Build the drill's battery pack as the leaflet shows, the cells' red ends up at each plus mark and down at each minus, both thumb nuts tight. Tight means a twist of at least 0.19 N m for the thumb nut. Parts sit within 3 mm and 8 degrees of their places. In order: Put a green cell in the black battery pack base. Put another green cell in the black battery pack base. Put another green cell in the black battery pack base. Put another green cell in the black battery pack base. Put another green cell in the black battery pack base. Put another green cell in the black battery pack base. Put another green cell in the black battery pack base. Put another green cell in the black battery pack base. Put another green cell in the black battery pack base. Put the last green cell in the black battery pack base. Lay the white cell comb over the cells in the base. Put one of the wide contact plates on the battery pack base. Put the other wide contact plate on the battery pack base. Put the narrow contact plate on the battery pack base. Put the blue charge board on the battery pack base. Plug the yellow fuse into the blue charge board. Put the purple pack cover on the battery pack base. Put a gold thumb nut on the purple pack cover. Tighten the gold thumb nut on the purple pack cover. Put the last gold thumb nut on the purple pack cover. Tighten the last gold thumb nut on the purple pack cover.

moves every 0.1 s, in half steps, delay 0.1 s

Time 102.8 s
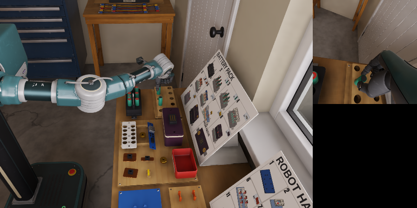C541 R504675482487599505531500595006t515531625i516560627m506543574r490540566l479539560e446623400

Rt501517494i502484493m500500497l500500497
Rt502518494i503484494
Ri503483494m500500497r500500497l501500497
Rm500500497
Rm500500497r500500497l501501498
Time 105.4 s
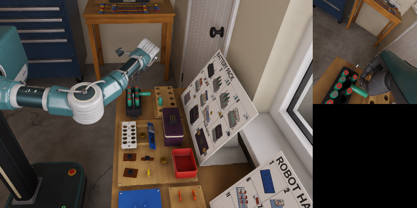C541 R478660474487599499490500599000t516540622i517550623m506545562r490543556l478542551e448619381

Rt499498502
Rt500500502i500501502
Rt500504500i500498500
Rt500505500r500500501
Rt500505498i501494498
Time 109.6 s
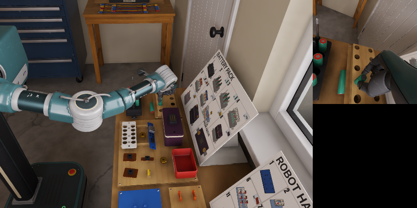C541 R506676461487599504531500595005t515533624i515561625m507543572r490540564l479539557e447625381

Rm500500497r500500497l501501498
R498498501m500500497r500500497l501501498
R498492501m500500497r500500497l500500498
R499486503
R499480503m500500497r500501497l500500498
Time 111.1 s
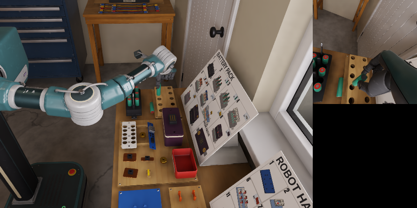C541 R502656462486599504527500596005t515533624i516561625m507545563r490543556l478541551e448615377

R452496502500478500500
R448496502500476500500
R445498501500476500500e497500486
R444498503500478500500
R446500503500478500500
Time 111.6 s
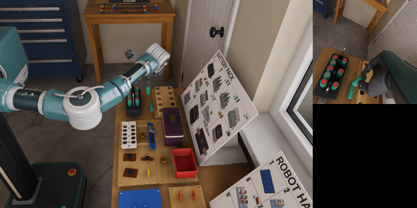C541 R489655462486599501505500600005t515533624i516561625m507545563r490543556l478541551e447615373

R452506502499478503500
R461510503498480501500
R474522503500488500500
R485534501
R496538499
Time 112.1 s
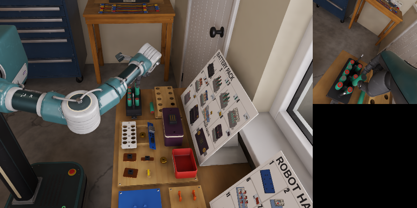C541 R479659462486599498489500599005t515533624i516561625m507545563r490543556l478541551e447619372

R498532501
R499526503
R497520503
R497514503
R496508501
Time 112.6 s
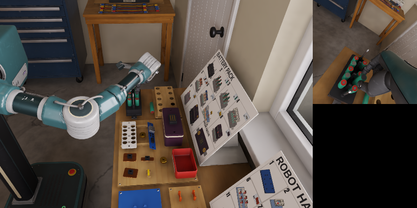C541 R479666462486599498489500599005t515533624i516561625m507545563r490543556l478541551e446623372

R498504501
hold
hold
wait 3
R498500505
R498502507502500499500
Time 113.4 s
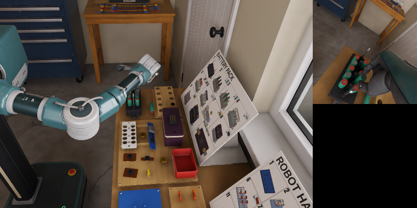C541 R479667462486599498489500599005t515533624i516561625m507545563r490543556l478541551e446624372

R499504504
R498504501502500499500e501498497
R498504501
R498502501
R499504503
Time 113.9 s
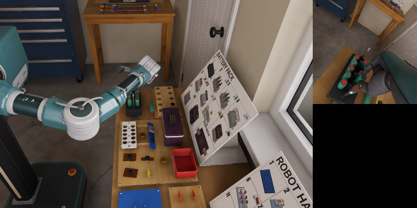C541 R479668463486599500489499599005t515533624i516561625m507545563r490543556l478541551e446624372

R499506503
R499508503
R496508501
R496508501
R498506501
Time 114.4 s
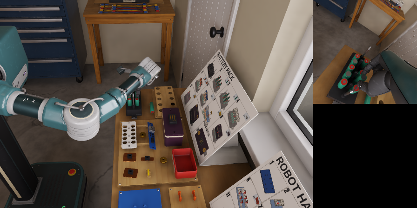C541 R479670463486599500489499599005t516533624i516561625m507545563r490543556l478541551e446625372

R499504503
hold
hold
hold
hold
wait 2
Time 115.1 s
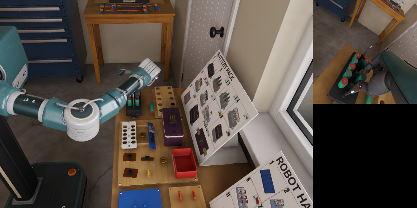C541 R479671463486599500489499599005t516533624i516561625m507545563r490543556l478541551e446625372

R497502503
hold
R498500501
hold
hold
hold
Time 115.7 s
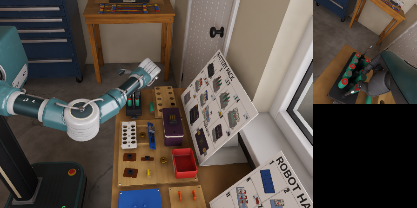C541 R479671463486599500489499599005t516533624i516561625m507545563r490543556l478541551e446625372

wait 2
Rt502509497i501491497
R497498503t500504499i500496499
Rt500499500i500501500
hold
R498498501t500498500i500502500
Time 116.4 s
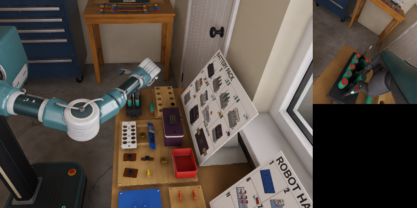C541 R479671463486599500489499599007t516532624i516562626m507545563r490543556l478541551e446625372

Rt500498500i500502500
Rt500496500i500504500
Rt500495500i500504500m500499505r500498504l500500503
Rm500498507r500499503l500499503
Ri499502500m500498508r500498507l501498506
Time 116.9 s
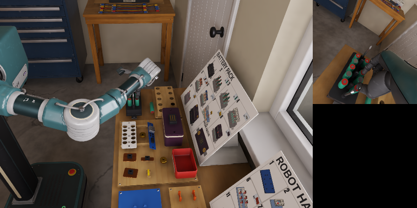C541 R479671463486599500489499599014t516526624i516567626m507543567r490542559l478541553e446625372

Rm499500506r500499504l501498504
Rm499501504r500500504l500500503
Rm500500502r500500502l500500502
Rm500500502r500500502
hold
Rt499500500m500501501r500500502l500500501
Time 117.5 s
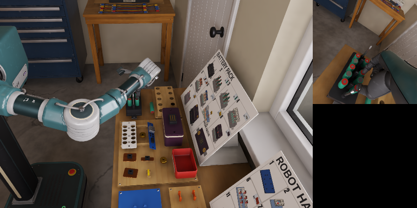C541 R479671463486599500489499599015t515526624i515569626m506543574r490541565l478539559e446625372

Rr500499501
Rr500499501
hold
Rt500499500
R503494501t500493500i500506500
R508488504t500488500i500511500
R516484503501500497500t500484500i500516500
R524484502500500494500t500482500i500518500
R535496498499500485500t500485500i500515500
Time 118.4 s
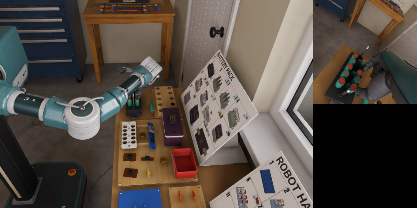C541 R482669463487599500490498599035t515513625i515582626m506544574r490540566l478539559e446624374

R542510493499502475500
R542528491501502472500
R534542494501502474500
R523552498501500478500
R509552501501500485500e494522496
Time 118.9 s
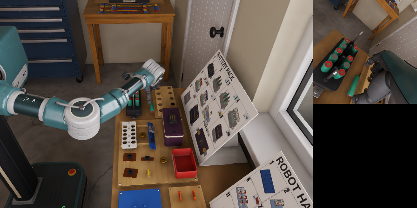C541 R493675461508600500491500600053t515500625i515594626m506544574r490540566l478539559e446627372

R503546501502500489500
R502534499501500491500
R500524500500500494500
R499514503
hold
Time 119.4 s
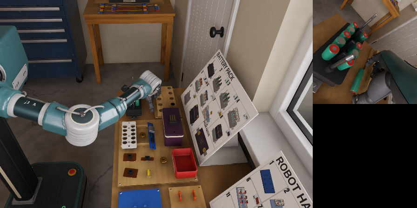C541 R495685461517599501490501600053t515500625i515594626m506544574r490540566l478539559e445631372

R499500503
hold
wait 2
R496500501
R498504501
R498506501
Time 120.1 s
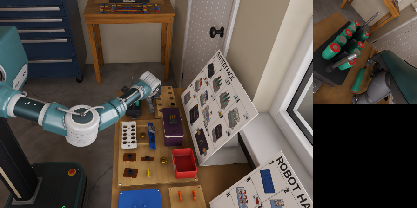C541 R495686461517599501490500600053t515500625i515594626m506544574r490540566l478539559e445631372

R496508501
R496510501
R498510501
R498508501
R496508501
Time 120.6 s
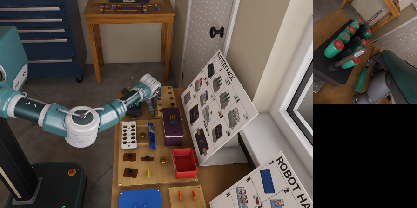C541 R495689461516599501491500600053t515500625i515594626m506544574r490540566l478539559e444632372

R496506501
hold
R498500501
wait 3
Rt500504500i500497500
hold
Rt500504500i500497500
Rt500504500i500497500
Rt500504500i500497500
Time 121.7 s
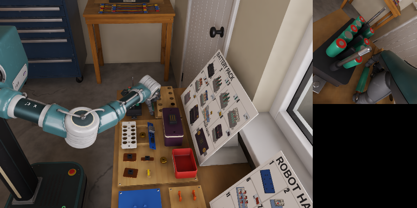C541 R495690461517599501490500600046t515505625i515589626m506544574r490540566l478539559e444633372

Rt500504500i500497500
Rt500504500i500497500
Rt500504500i500497500
Ri500497500
Rt501500500i500500499
Rt500504500i500495500m500500499r500500499l501500499
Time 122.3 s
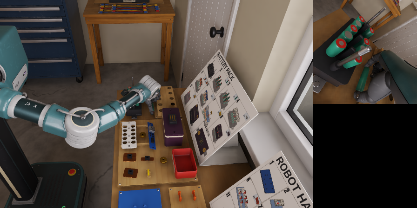C541 R495690461517599501490500600041t515509624i515587626m506544574r490540566l478539559e444633372

Rt501508500i501492500m500500497r500500497l501500497
Rt500508500
Rt500510500i500492500m500500497r500500497
Ri500492500m500500497r500500497l500500498
Rm500500497l500500498
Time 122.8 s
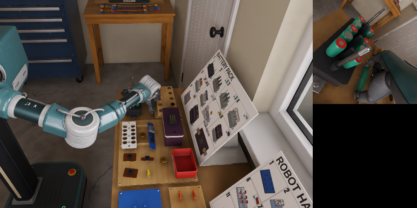C541 R495690461517599501490500600040t515510625i515585625m506544571r490540562l479539556e444633372

Rt501508499m500500497r500500497l500500498
Ri501491500m500500497r500500497l500501498
hold
Rm500500497r500501498l500501498
hold
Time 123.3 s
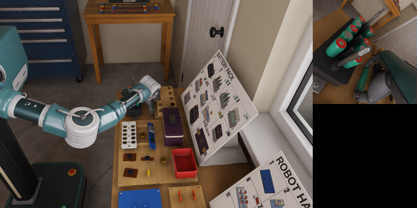C541 R495690461517599501490500600040t515510624i515586626m506544566r490540558l479541553e444633372

R499496503
R499492503m500501498r500501499l500501499
R499484503
R497478503
R496472501t500509500r499501499
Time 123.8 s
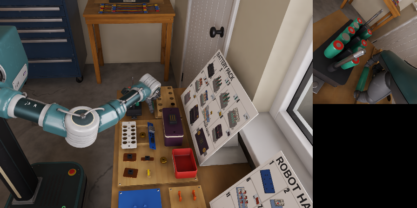C541 R495687462517599501490500600040t515510624i515585626m506545563r490541557l478542551e444632372

R496468501e505480496
R503466501
R511464502501498497500
R521472505502494495500
R530486506501488491500
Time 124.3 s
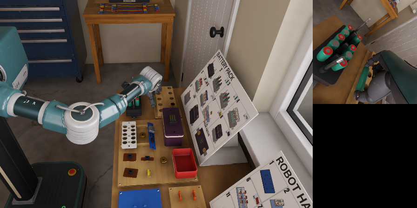C541 R498678462519598502488500599040t515510624i515586626m506545563r490542556l478542551e446627372

R536496506500486489500
R540498505502486489500
R536498504502486489500
R532498506502486489500
R524502506501490491500
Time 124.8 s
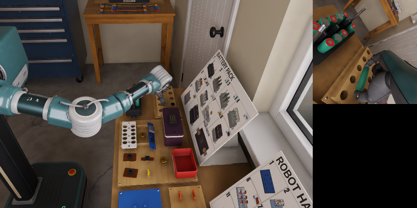C541 R508678463528596507475500597040t515510624i515586626m506545563r490542556l478542551e446628380

R516510503501494496500
R507514502
R503514501499500498500
R499510503
R496506501
